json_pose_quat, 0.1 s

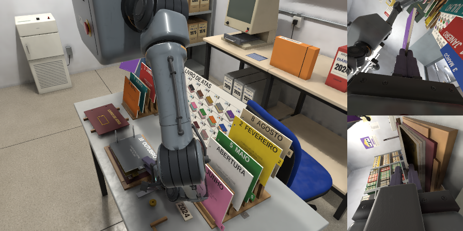R 25 -116 57, -13 98 -16, 0 -16 -99, 17. L 164 430 302, -4 -99 13, 83 -11 -54, 4. Base. Camera -231 -797 773, 40 72 -57, 88 -48 0
{"right": {"position": [0.025, -0.116, 0.057], "rotation": [0.646, -0.760, -0.042, 0.052], "gripper": 0.017}, "left": {"position": [0.164, 0.430, 0.302], "rotation": [0.344, 0.327, 0.572, -0.669], "gripper": 0.004}, "base": [0.000, 0.000, 0.000]}

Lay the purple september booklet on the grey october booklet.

{"right": {"position": [0.028, -0.128, 0.055], "rotation": [0.619, -0.783, -0.042, 0.053]}, "left": {"position": [0.109, 0.420, 0.276], "rotation": [0.301, 0.277, 0.596, -0.691], "gripper": 0.000}}
